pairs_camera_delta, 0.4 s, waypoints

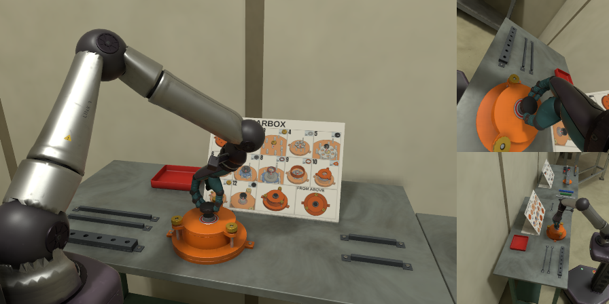R -53 138 946, 2 93 36, -83 -19 53, 36, tips 15 21 124, 24 73 126, 6 72 125, -10 43 55, -22 42 51. Base. Camera 586, -1 -93 -36

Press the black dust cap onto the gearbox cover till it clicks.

position x=+1 y=+6 z=+4 grip=-15 thumb thumb_x=+2 thumb_y=+20 thumb_z=-5 index index_x=-1 index_y=-11 index_z=-2 middle middle_x=+0 middle_y=-10 middle_z=-3 ring ring_x=+0 ring_y=+0 ring_z=+0 little little_x=+0 little_y=+0 little_z=+0 | base forward=+0 left=+0 turn_left=+0.0
